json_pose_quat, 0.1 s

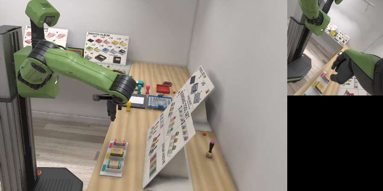R 432 -414 232, -1 21 -98, -13 97 21, 15, tips 15 32 124, 24 62 125, 6 62 125, -10 41 66. Base. Camera 441 -1249 675, 11 92 -39, 99 -8 10
{"arm": {"position": [0.432, -0.414, 0.232], "rotation": [0.002, -0.064, 0.993, 0.104], "gripper": 0.015, "thumb": [0.015, 0.032, 0.124], "index": [0.024, 0.062, 0.125], "middle": [0.006, 0.062, 0.125], "ring": [-0.010, 0.041, 0.066]}, "base": [0.000, 0.000, 0.000]}

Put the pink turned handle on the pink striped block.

{"arm": {"position": [0.433, -0.412, 0.232], "rotation": [0.001, -0.065, 0.993, 0.104], "thumb": [0.015, 0.031, 0.125], "middle": [0.006, 0.061, 0.125]}, "base": [0.005, 0.000, 0.049]}
